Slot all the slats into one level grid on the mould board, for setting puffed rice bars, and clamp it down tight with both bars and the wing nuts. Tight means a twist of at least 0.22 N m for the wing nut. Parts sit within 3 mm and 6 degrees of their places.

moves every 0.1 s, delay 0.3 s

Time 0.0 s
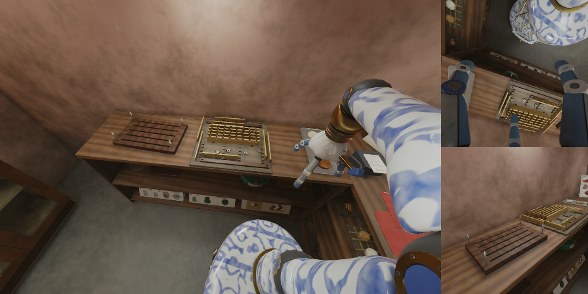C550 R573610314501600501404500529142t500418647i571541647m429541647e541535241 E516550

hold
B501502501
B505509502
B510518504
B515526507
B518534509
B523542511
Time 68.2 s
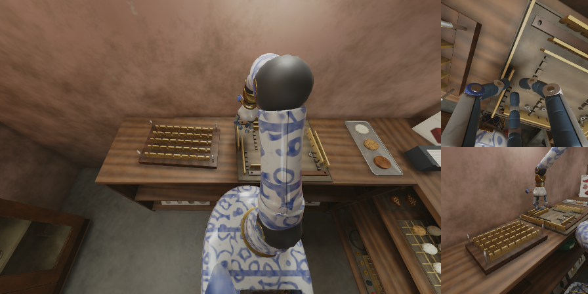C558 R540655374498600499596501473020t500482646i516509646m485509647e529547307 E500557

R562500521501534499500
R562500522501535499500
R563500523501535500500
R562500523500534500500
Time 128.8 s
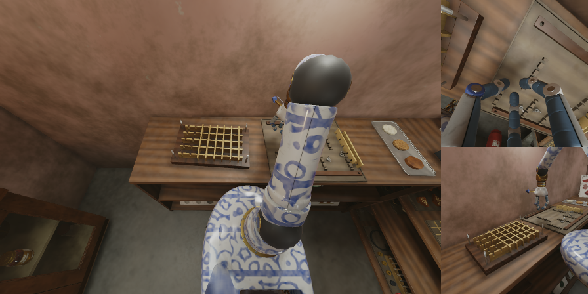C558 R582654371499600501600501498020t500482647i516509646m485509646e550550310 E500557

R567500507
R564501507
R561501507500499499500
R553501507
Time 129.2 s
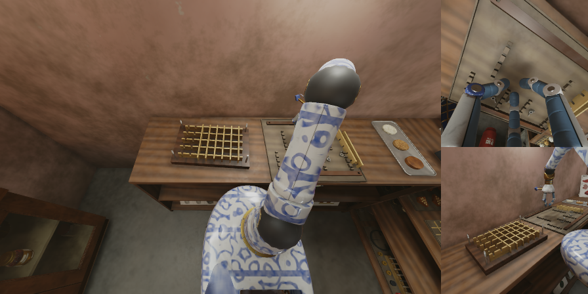C558 R610654374499600500600501500020t500482647i516509646m484509646e565561317 E500557

R545501506
R533500504
R523500503
R512500502
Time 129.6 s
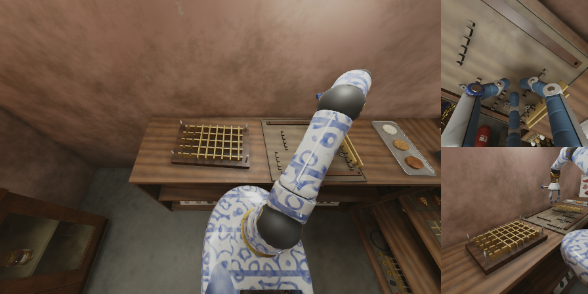C558 R634655376499600499600501501020t500482647i516509646m484509646e580577320 E500557

hold
hold
hold
hold
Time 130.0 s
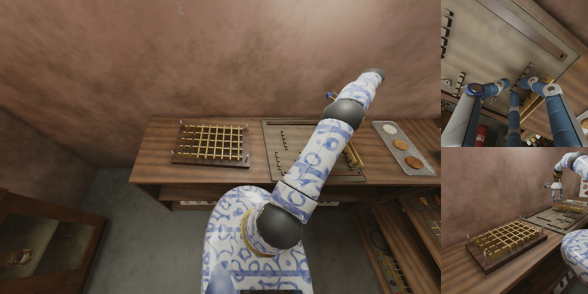C558 R643655377499600499600501501020t500482647i516509646m484509646e585583320 E500557

hold
B500493500
B500482500
B500469500
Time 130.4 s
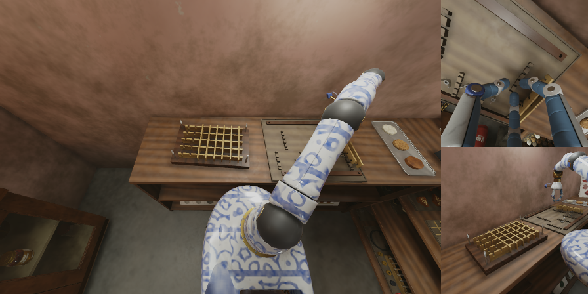C558 R643655377499600499600501501020t500482647i516509646m484509646e585583320 E500557

B500461500
B500457500
B500458500
B500463500
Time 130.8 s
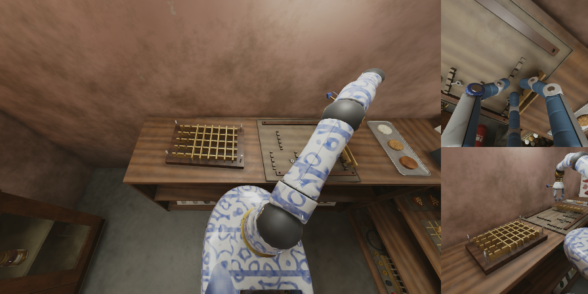C558 R643655377499600499600501501020t500482647i516509646m484509646e585583320 E500557

B500473500
B500486500
hold
hold
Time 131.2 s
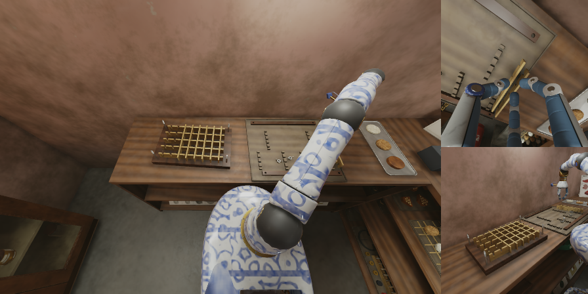C558 R643655377499600499600501501020t500482647i516509646m484509646e585583320 E500557

hold
hold
hold
R500506500
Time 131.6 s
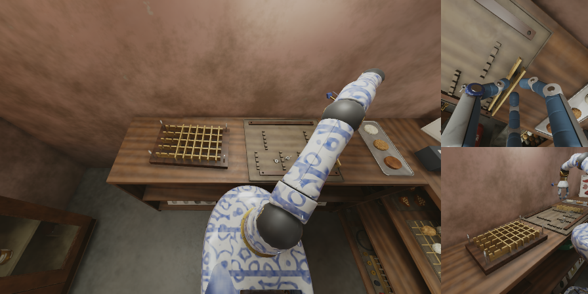C558 R643655377499600499600501501020t500482647i516509646m484509646e585583320 E500557

R501514500
R500522499
R500525499
R499522500
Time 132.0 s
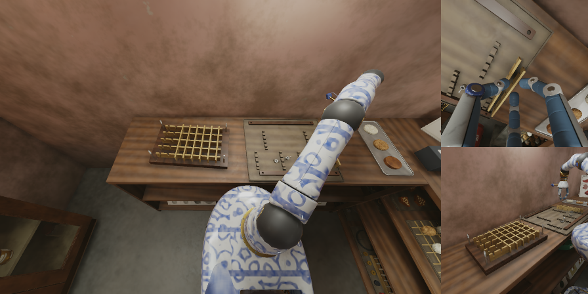C558 R643657377499600499600501501020t500482647i516509646m484509646e585584321 E500557

R500516500
R500507500
R500502500
hold
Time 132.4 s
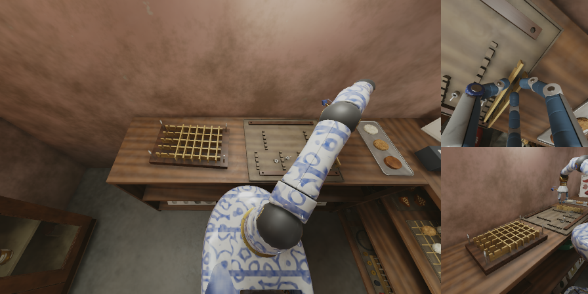C558 R643666377499600499600501501020t500482647i516509646m484509646e586586322 E500557

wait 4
R501500500
hold
hold
R500499500
hold
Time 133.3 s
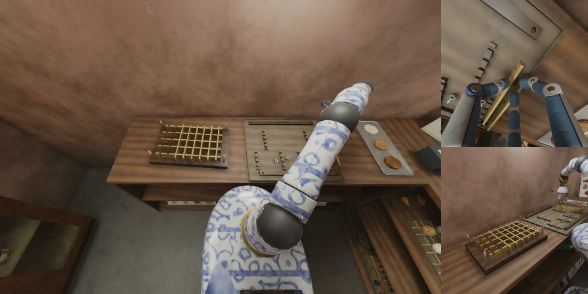C558 R643667377499600499600501501020t500482647i516509646m484509646e586587322 E500557

R500504499
R500512497
R500516497500501500500
R500516498
R500511499
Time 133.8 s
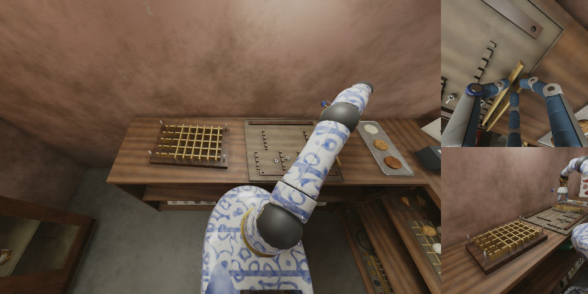C558 R643669377499600499600501501020t500482647i516509646m484509646e586587322 E500557

R500505500
hold
hold
Rt500503500i498499500m502499500
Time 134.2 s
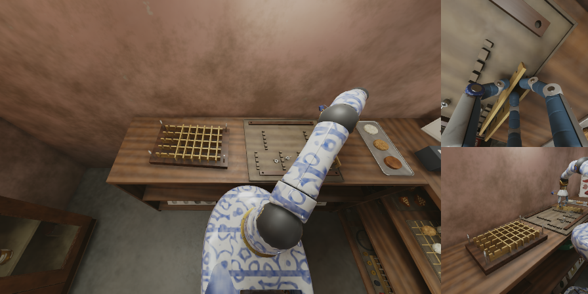C558 R643674376499600499600501500020t500482647i516509646m484509646e586589322 E500557

Rt500505500i496498500m504498500
Rt500505500
Rt500505500i496497500m504498500
Rt500505500i496497500m504498500
Rt500500499i496497500m504497500
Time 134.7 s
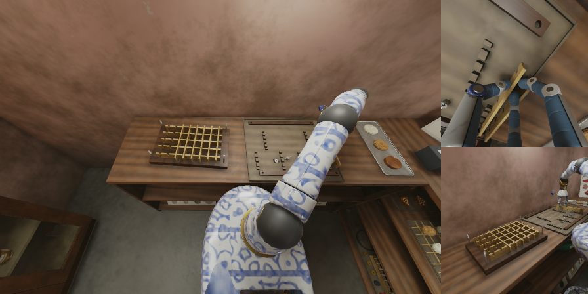C558 R643674376499600499600501500014t500486647i513508647m487507646e586589322 E500557

Rt500499500i500500499m505497500
Rt500499499i501500499m505496499
Rm505496500
Rt500508496i491495496m508494495
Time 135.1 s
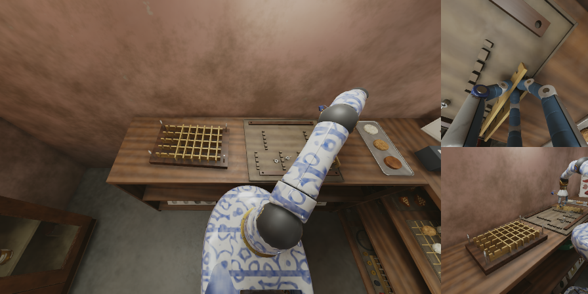C558 R643674376499600499600501500009t500486647i510506647m491506647e586589322 E500557

R500499500t500522488i475486483m522486481
R500493500t500532478i465479468m533480465
R500484500t500533475i465479464m534478461
R499472500t500532477m535478461
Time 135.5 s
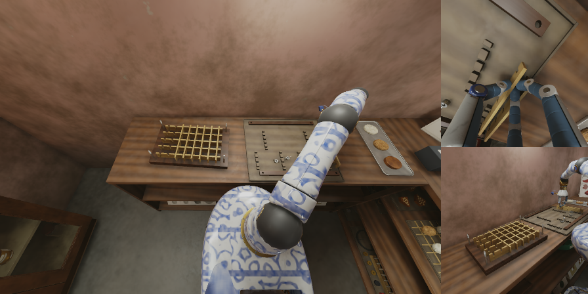C558 R643674376499600499600501500002t500487646i507505645m495504646e586589322 E500557

R496463500t500531477
R484457500i467479465
R469456501
R452466501
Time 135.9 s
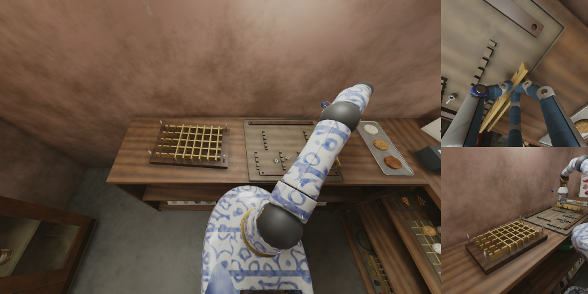C558 R643663376500600500600500500000t500489645i505505644m496504645e585584321 E500557

R440482501499501500500
R433493501
R431498501499501501500
R431500501499501501500
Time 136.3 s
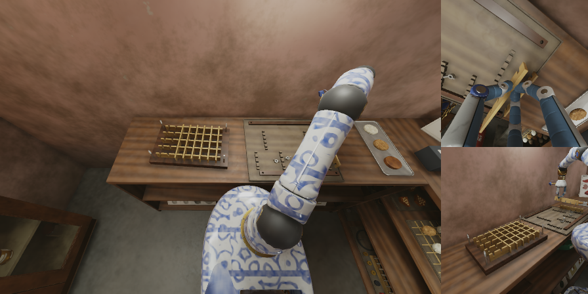C558 R625650377500600500600500499000t500489645i505505644m496504645e571566318 E500557

R432500501
R431499501499501500500
R432499500
R432500501500501501500
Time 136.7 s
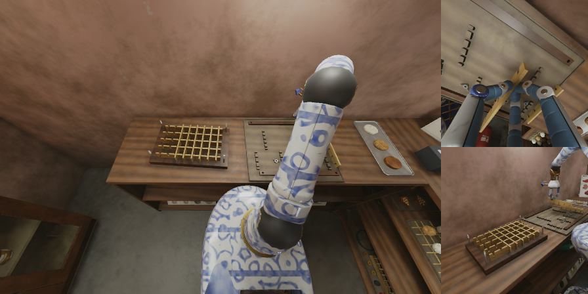C558 R596650378500600500600500498000t500489645i505505644m496504645e554555314 E500557

R431501501500501501500
R431500501
R433499502499501501500
R433499502
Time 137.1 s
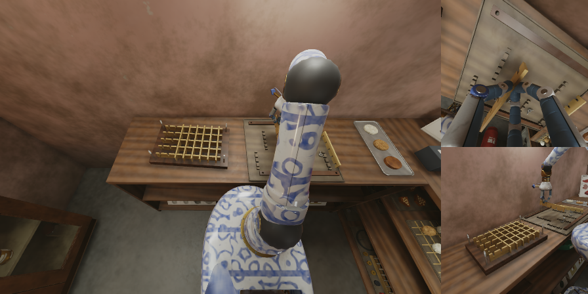C558 R567650378500600500600500497000t500489645i505505644m496504645e541549310 E500557

R434500502500501500500
R432499502500501500500
R431499501
R433499501500501501500
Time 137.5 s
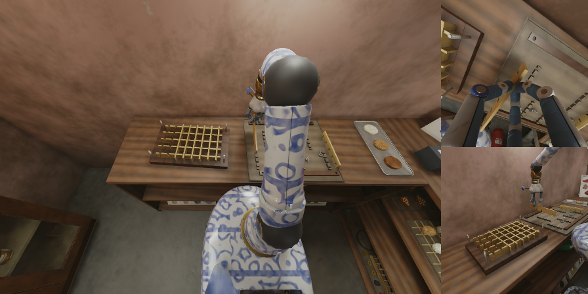C558 R539650379500600499600500495000t500489645i505505644m496504645e530548308 E500557

R432500501
R432500501500501501500
R431500501
R432500501500501500500
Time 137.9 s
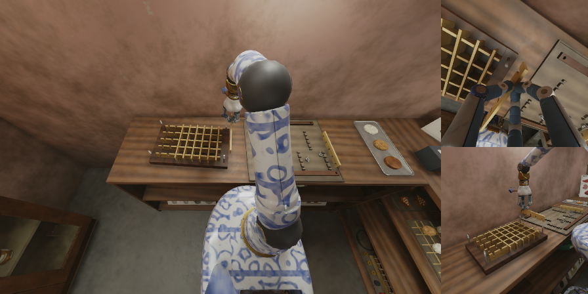C558 R510649380500600499600500494000t500489645i505505644m496504645e518550308 E500557

R432500501
R432500501500501501500
R432500501501501501500
R435502501
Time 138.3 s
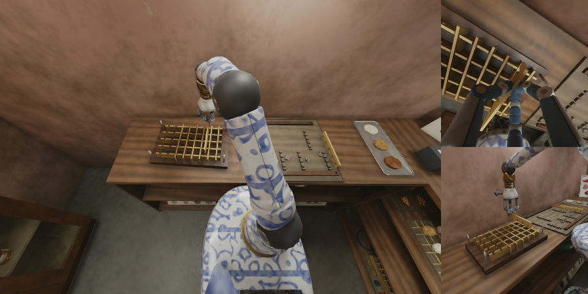C558 R481649381500600499600500492000t500489645i505505644m496504645e506557309 E500557

R438506500500501501500
R449511500500501501500
R462515500
R476516500
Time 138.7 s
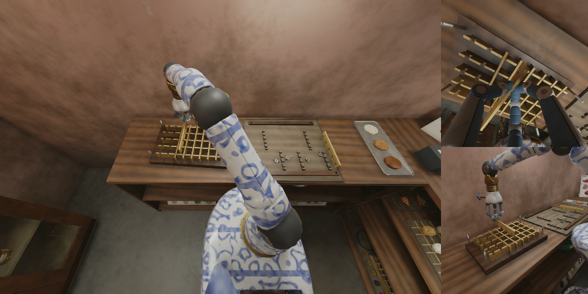C558 R453650381500600499600500491000t500489645i505505644m496504645e493570313 E500557

R489515501
R496509501
hold
hold
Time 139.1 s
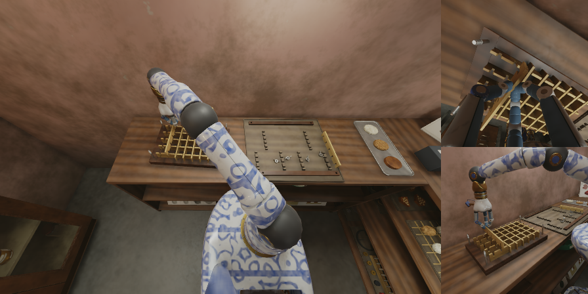C558 R442657381500600499600500491000t500489645i505505644m496504645e487581315 E500557

hold
hold
R500503501499498501500
R499506502497496501500
R499509502498496501500
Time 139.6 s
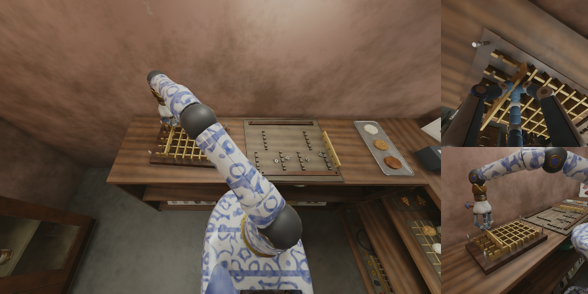C558 R442658381499600499600501491000t500489645i505505644m496504645e487581315 E500557

R500510501
R500509499
R500509500
R500509500
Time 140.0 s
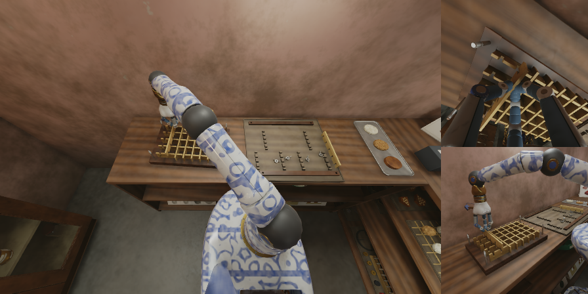C558 R441660382498600497600502495000t500489645i505505644m496504645e487584317 E500557

R500508500
R500507500
R500507500
R501506500500500500500
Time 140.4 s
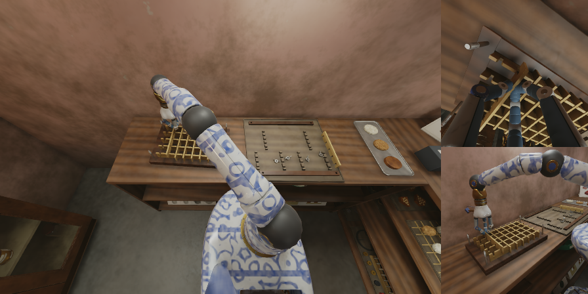C558 R441664382498600497600502495000t500489645i505505644m496504645e487585318 E500557

R501505500
hold
R501501501
hold
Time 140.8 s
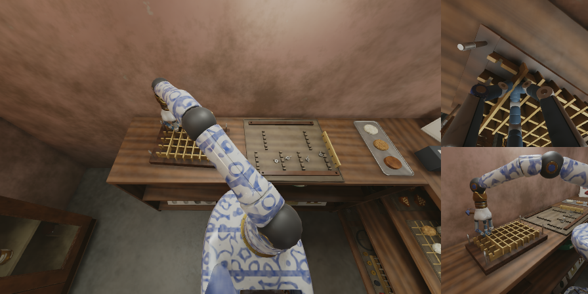C558 R441667382498600497600502495000t500489645i505505644m496504645e487586318 E500557

hold
Rt500524484i474483476m528482473
R501499500t500509496i490494494m511493493
Rt500499500i500500501m499500500
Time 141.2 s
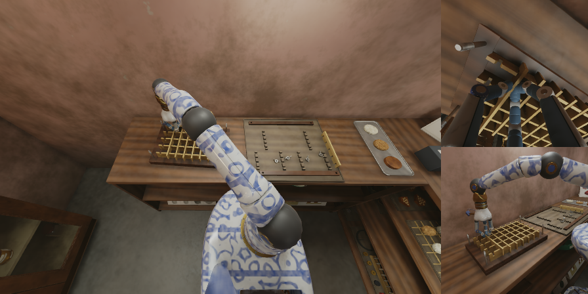C558 R441667382498600497600502495000t500489645i505505644m495504645e487587318 E500557

Rt500499500i501501500m499501500
R500498500t500499499i501501499m499501499
R500496500t500499499i502501499m500501499
R500490500t500496499i505502500m496503499
R502483500t500495500i506502501m493503500
R509475499i507502502m493503501
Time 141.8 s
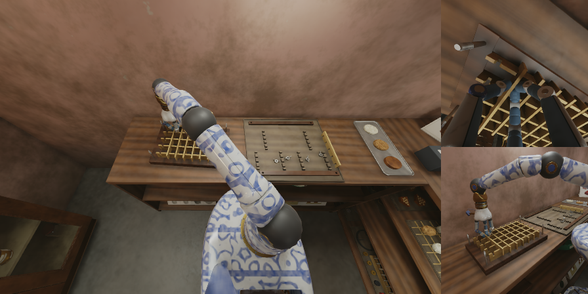C558 R441667382498600497600502495006t500485646i507506644m492506646e487586318 E500557

R521473498t500499501
R540481496t500501501m497501501
R556492495i502501501
R565498494
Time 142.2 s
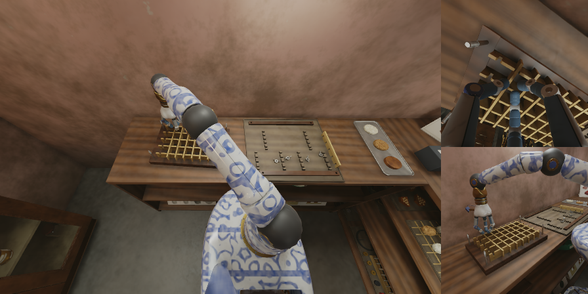C558 R444659382498600497600502495018t500481646i513508645m486509646e490579316 E500557

R568499494500500499500
R569499494
R569499494
R569499494
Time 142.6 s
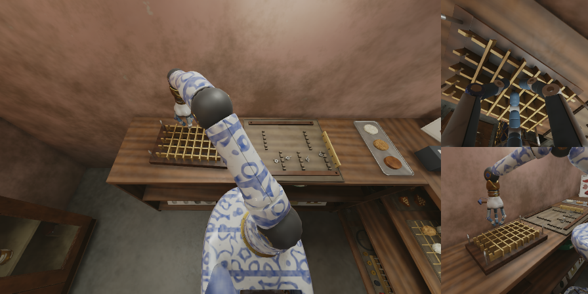C558 R467656379498600497600502495020t500482647i515509647m485509647e501562311 E500557

R569499494500499499500
R567499494
R568499493
R567499494
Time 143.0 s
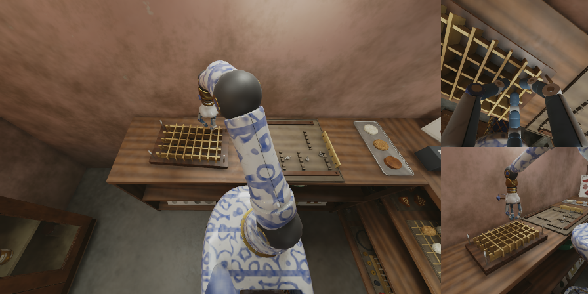C558 R496656377498600498600502495020t500482647i515509647m485509647e514552308 E500557

R567499494
R567499494
R567500494
R567500494500499499500
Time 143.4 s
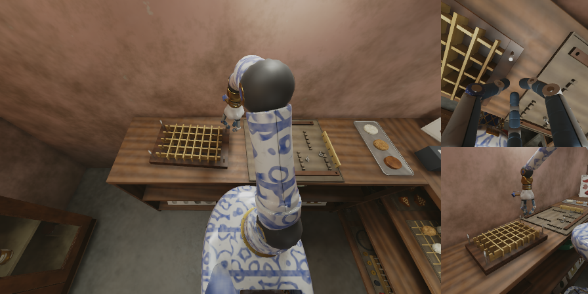C558 R524655374498600498600502496020t500482647i515509647m485509647e526548306 E500557

R567500493
R567500493
R567501494
R567501494
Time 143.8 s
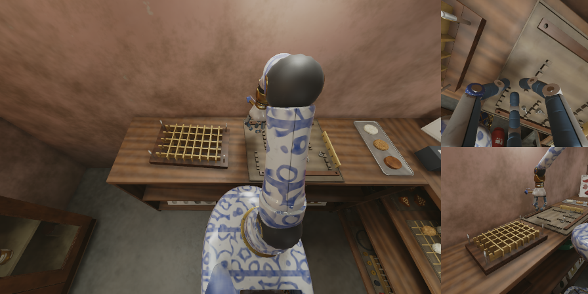C558 R553655371498600498600501497020t500482647i515509647m485509647e537547307 E500557

R566501494501500499500
R568500494
R568499494
R568499493
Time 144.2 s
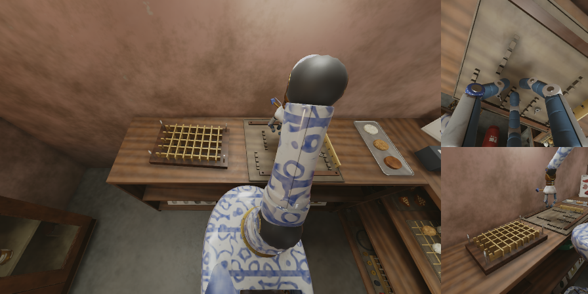C558 R581656368499600498600501497020t500482647i515509647m485509647e549549309 E500557

R568500493
R567500493
R567501494501499499500
R564505494
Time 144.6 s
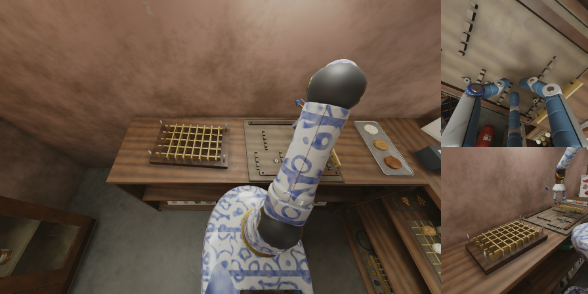C558 R609656365499600498600501497020t500482647i515509647m485509647e563556312 E500557

R560510495
R547517496
R533522497
R518522498
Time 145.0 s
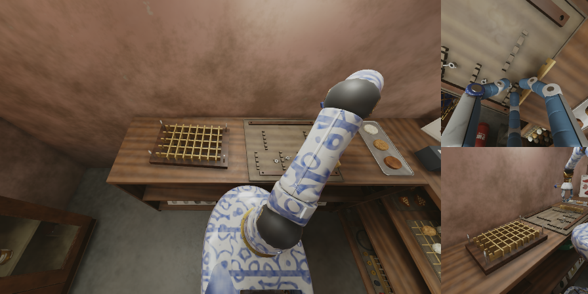C558 R637657362499600499600501498020t500482647i515509647m485509647e580568314 E500557

R508518500
R502509501
hold
hold
